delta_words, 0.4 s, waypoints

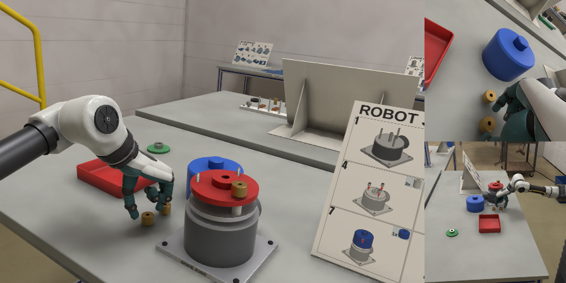R -99 351 582, 0 100 0, 79 0 62, 23, tips 15 20 124, 15 73 125, 6 44 74, -10 40 66, -22 39 60. Base. Camera 387, 3 33 94, 100 -8 0

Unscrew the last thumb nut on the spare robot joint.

R right 23 up 142 near 16 cw 3 close 1t500500500i500500500m500500500r500500500l500500500 B500500500
